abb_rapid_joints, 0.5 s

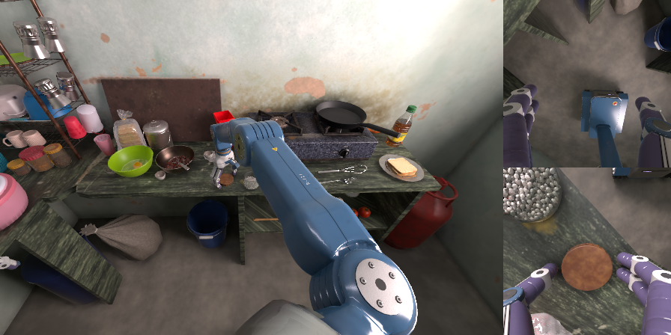R joints 101 25 41 -4 -58 -114, 649 -467 16, 0 1 -100, -3 100 1, 80, tips 0 -49 145, 12 48 147, -12 48 147. L joints 129 0 66 0 -63 90, 659 226 194, 0 0 -100, 0 -100 0, 126, tips 0 75 145, 12 -74 147, -12 -74 147. Torso joints 730. Camera 135 -61 678, 49 -55 -68, -74 -68 1
T_ROB_R: MoveAbsJ [101.3,24.9,41.2,-4.2,-58.4,-114.3], vmax, fine, tool0;
T_ROB_R: g_MoveTo 79.9;
T_ROB_R: Set_thumb [0.0,-49.1,145.5];
T_ROB_R: Set_index [11.5,47.9,146.7];
T_ROB_R: Set_middle [-11.5,47.9,146.7];
T_ROB_L: MoveAbsJ [129.5,0.0,65.8,-0.1,-62.7,90.1], vmax, fine, tool0;
T_ROB_L: g_MoveTo 126.1;
T_ROB_L: Set_thumb [0.0,75.2,145.4];
T_ROB_L: Set_index [11.5,-74.1,146.5];
T_ROB_L: Set_middle [-11.5,-74.1,146.5];
Set_torso [730.0];

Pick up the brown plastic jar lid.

T_ROB_R: MoveAbsJ [100.4,24.9,39.7,-3.6,-59.4,-114.9], vmax, fine, tool0;
T_ROB_R: g_MoveTo 59.6;
T_ROB_R: Set_thumb [0.0,-36.9,145.5];
T_ROB_R: Set_index [11.5,35.9,146.7];
T_ROB_R: Set_middle [-11.5,35.9,146.7];
T_ROB_L: MoveAbsJ [129.4,0.0,65.6,-0.1,-62.8,90.1], vmax, fine, tool0;
